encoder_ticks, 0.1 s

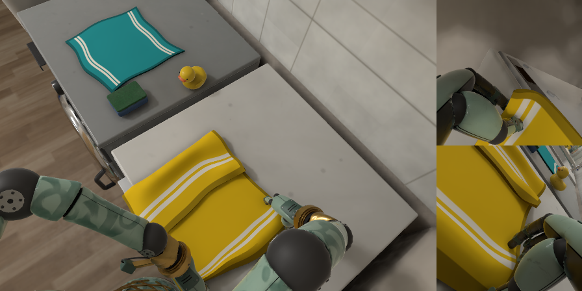R joints 129 28 -36 93 -109 53 36, 376 -353 14, 5 -5 -100, 72 70 0, 41, tips 12 2 105, 12 74 105, 5 37 63. L joints 108 -23 62 90 -41 -20 -60, 202 -193 13, 16 -16 -97, 69 72 -1, 0, tips 11 -34 103, 13 -48 104, 6 -37 54. Torso joints 657. Camera 191 -200 710, 44 2 -90, 15 -99 6
3520,2363,1639,3109,803,2655,2463,41,12,2,105,12,74,105,5,37,63,3282,1789,2750,3074,1582,1821,1366,0,11,-34,103,13,-48,104,6,-37,54,657

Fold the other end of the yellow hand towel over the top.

3514,2365,1643,3104,803,2655,2464,39,12,1,105,12,69,105,5,37,63,3276,1789,2747,3070,1581,1818,1363,0,17,-64,85,20,-18,85,6,-38,53,657
